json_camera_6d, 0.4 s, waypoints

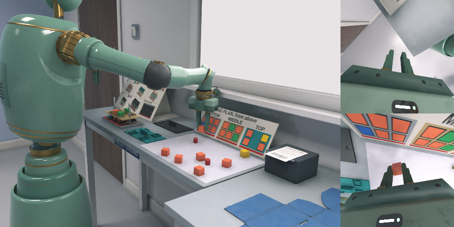R 134 53 1305, 0 97 26, 85 14 -51, 24. L -431 -187 1858, 1 97 25, -27 25 -93, 20. Base. Camera 441, 0 -97 -25
{"right": {"position": [0.134, 0.053, 1.305], "rotation": [0.532, -0.215, 0.819, 0.847, 0.139, -0.513], "gripper": 0.024}, "left": {"position": [-0.431, -0.187, 1.858], "rotation": [0.963, 0.063, -0.262, -0.269, 0.246, -0.931], "gripper": 0.020}, "base": [0.000, 0.000, 0.000]}

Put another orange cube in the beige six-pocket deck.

{"right": {"position": [0.013, 0.003, 1.392], "rotation": [0.653, -0.186, 0.734, 0.757, 0.174, -0.630], "gripper": 0.016}, "left": {"position": [-0.431, -0.187, 1.858], "rotation": [0.963, 0.063, -0.262, -0.269, 0.246, -0.931], "gripper": 0.020}, "base": [0.000, 0.000, 0.000]}
